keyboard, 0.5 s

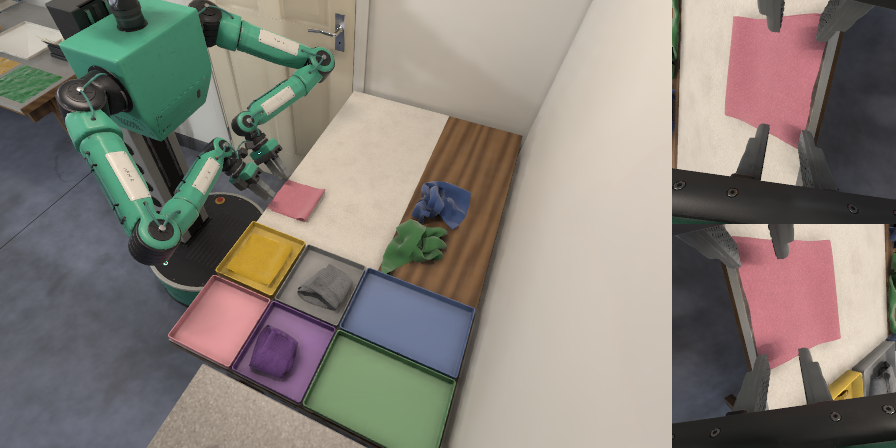R -223 966 873, 66 73 -18, 66 -68 -31, 30. L -182 970 969, 56 73 -40, -67 68 31, 30. Base. Camera 1013, 0 79 61, 100 0 0

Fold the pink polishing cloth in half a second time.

R> d8 r30 s3 i5 j11 L> d9 r30 s3 i5 j11
